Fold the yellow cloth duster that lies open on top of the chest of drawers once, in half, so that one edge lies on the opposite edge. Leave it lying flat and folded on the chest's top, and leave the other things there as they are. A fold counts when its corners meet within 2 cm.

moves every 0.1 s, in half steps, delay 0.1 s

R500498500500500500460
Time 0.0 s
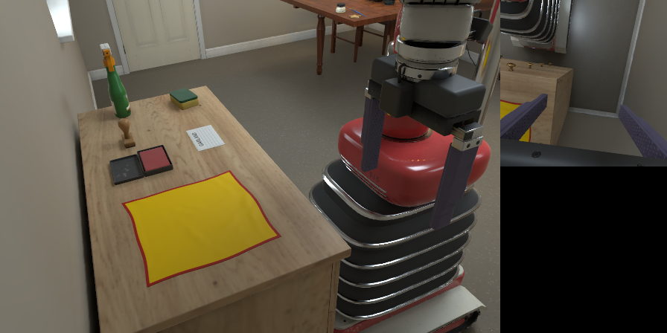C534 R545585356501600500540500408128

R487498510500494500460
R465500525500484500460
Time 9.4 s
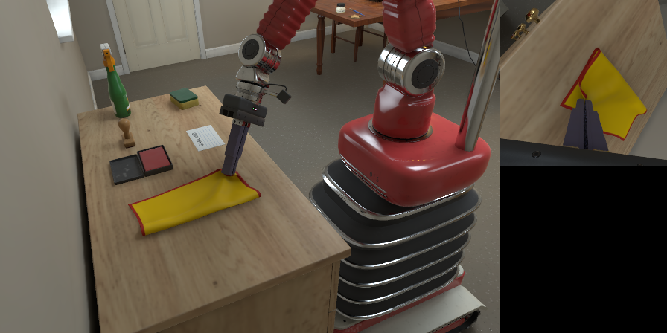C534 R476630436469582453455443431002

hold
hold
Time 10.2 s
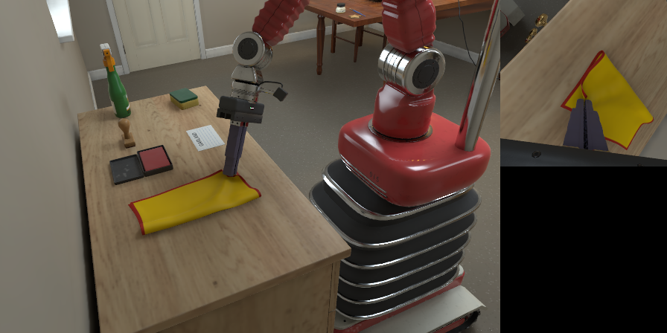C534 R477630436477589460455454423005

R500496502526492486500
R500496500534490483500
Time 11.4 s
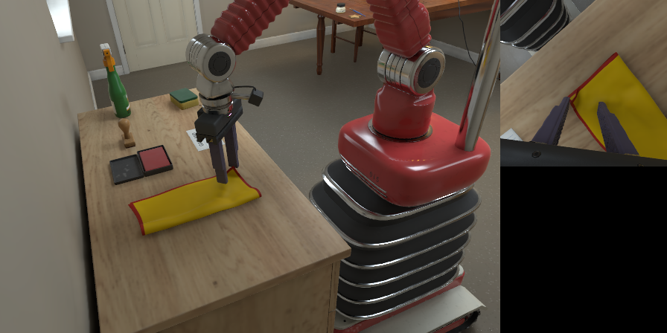C534 R477629436503600506461507408050

R509504521515496494500
R512506531513496494500
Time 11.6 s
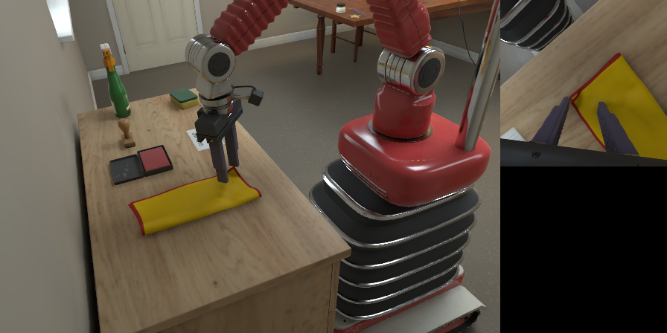C534 R478630438505599511463512408050

R516502540504498497500
R518502544496500503500
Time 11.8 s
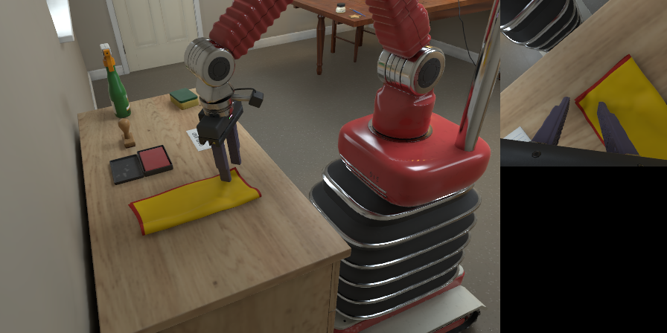C534 R479630441506599514464515408050

R518502542492500503500
R514508530488500504500
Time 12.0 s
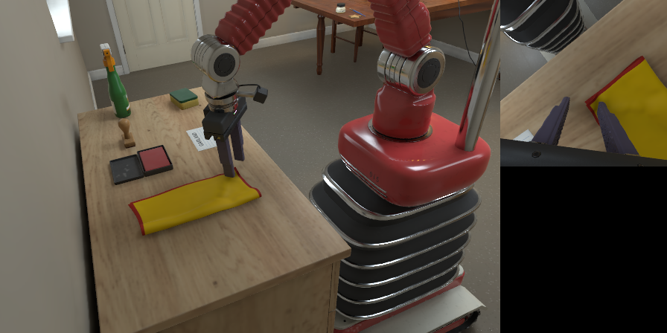C534 R481631446504599511464512408050

R509514519487500506500
R503510510489500506500
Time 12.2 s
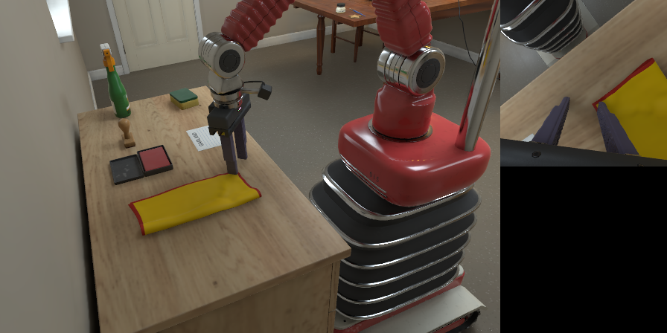C534 R482632448503600507463507407050

hold
R500490502
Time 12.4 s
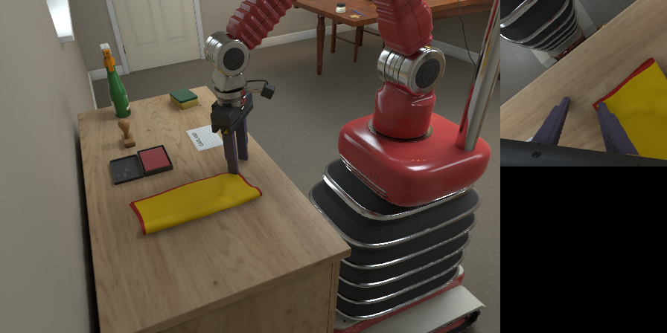C534 R482633449501600502463503407050

R502470502
R500438500498500500500
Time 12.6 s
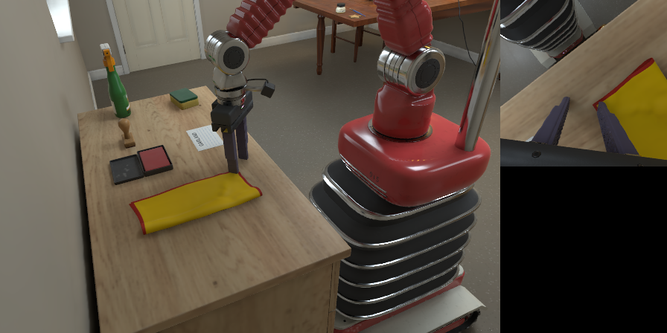C534 R482631449501600503463503407050

R500410500494500503500
R500398500492500503500
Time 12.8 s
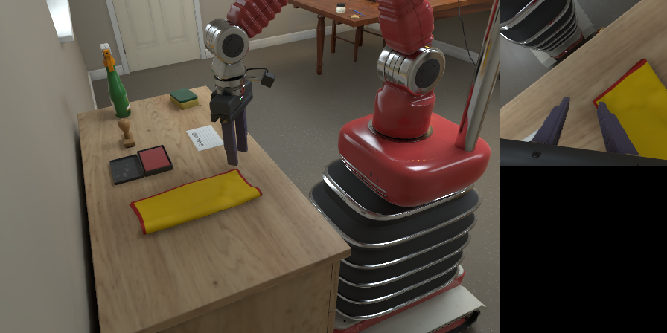C534 R482624449500600501463501407050

R500402500490500503500
R500422500488500504500
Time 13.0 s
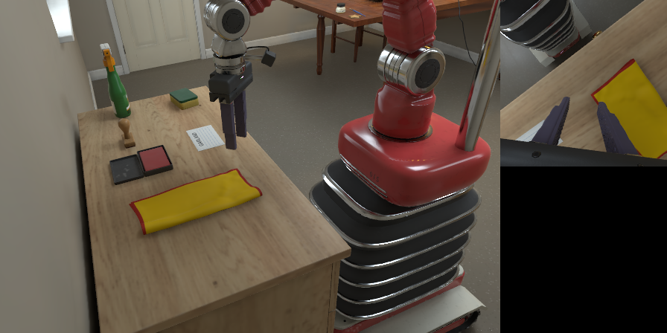C534 R482613449499600498463498407050

R502446502490500503500
R502470500494500501500
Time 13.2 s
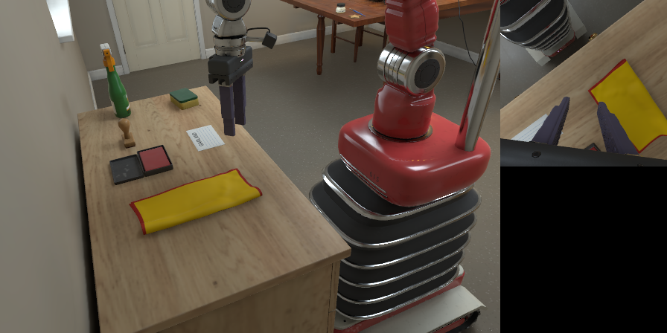C534 R482605449497600493463493407050

R500488500
hold
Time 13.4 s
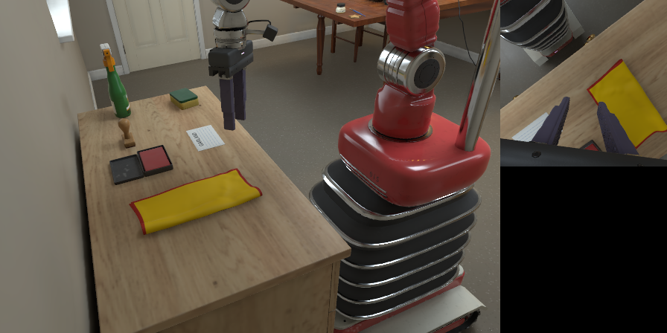C534 R482603449497600492464492407050

R500498500
hold
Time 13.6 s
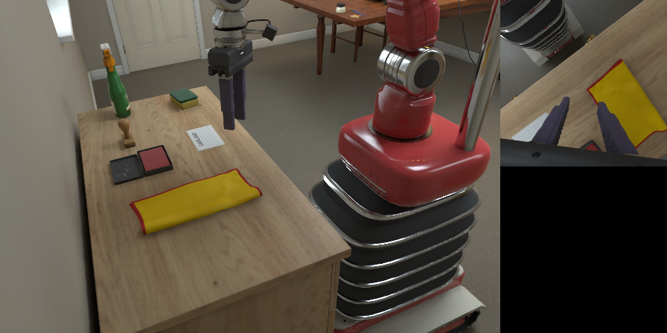C534 R482604449497600492463492407050

hold
hold
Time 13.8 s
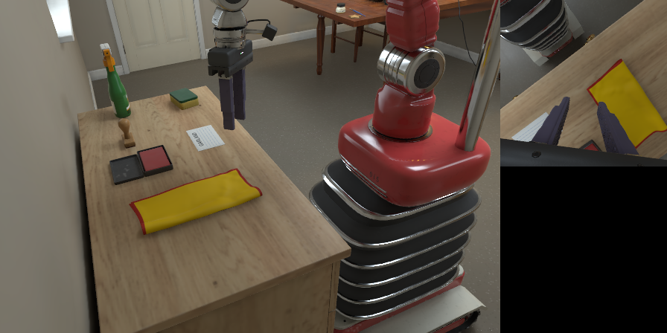C534 R482603449497600492463492407050

hold
hold
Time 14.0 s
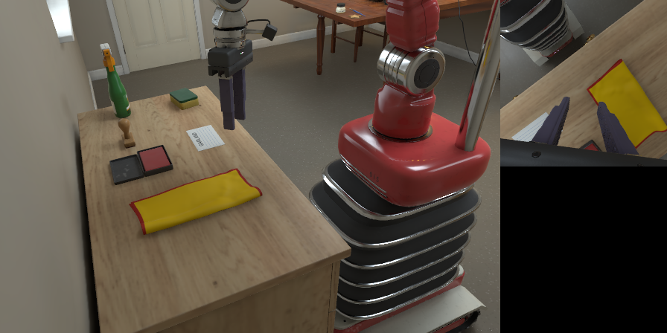C534 R482603449497600492463492407050

hold
hold
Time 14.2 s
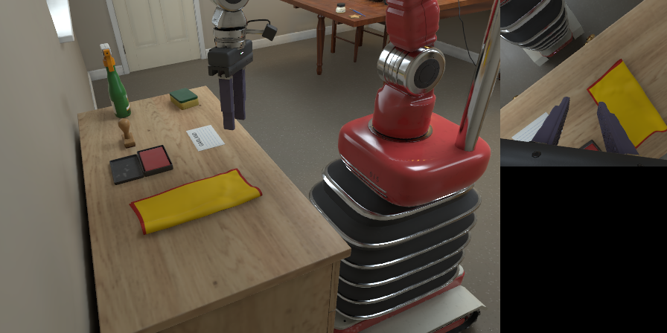C534 R482603449497600492463492407050

hold
hold
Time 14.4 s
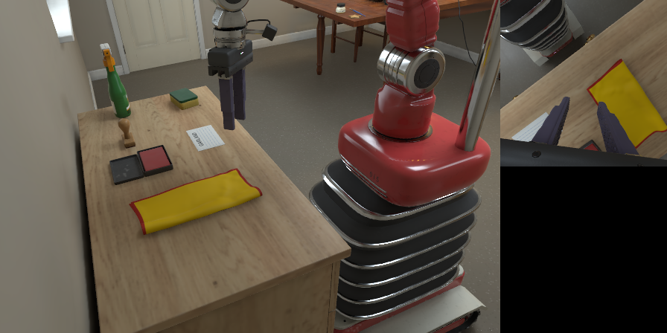C534 R482603449497600492463492407050

hold
hold
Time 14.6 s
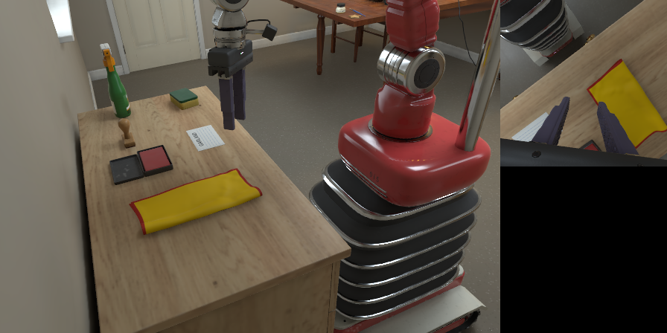C534 R482603449497600492463492407050

hold
hold
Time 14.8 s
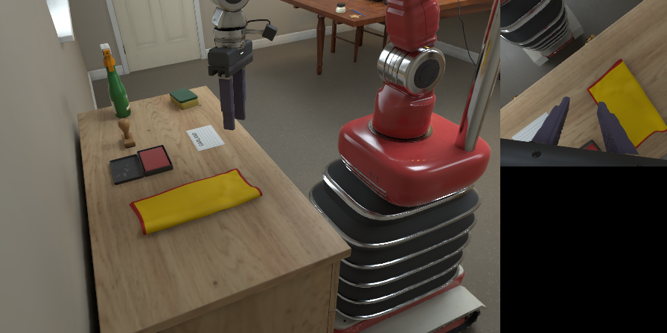C534 R482603449497600492463492407050

done
